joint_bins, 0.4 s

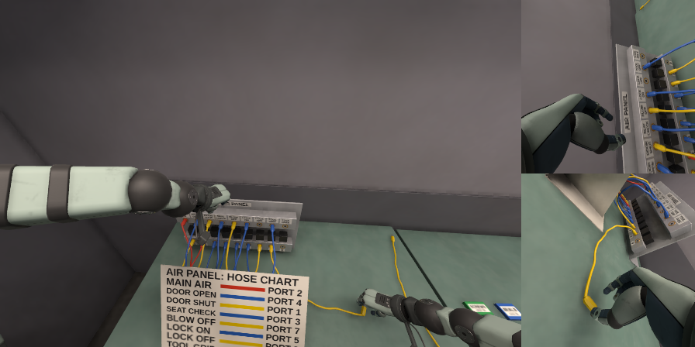R joints 104 73 26 105 4 -8 -125, 401 -331 862, 12 -5 -99, 52 85 2, 17, tips 13 19 104, 12 60 105, 5 36 62, -8 34 55. L joints 155 36 41 128 43 10 -55, 498 179 1202, 35 32 -88, -77 63 -7, 17, tips 12 -19 105, 13 -60 105, 5 -36 62, -8 -34 55. Torso joints 837. Base. Camera 142 8 1587, 81 9 -58, 11 -99 0

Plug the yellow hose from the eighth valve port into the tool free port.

119 123 129 123 120 128 129 53 128 128 128 128 128 128 128 128 128 128 128 128 128 128 128 128 128 128 128 55 128 128 128 128 128 128 128 128 128 128 128 128 128 128 128 128
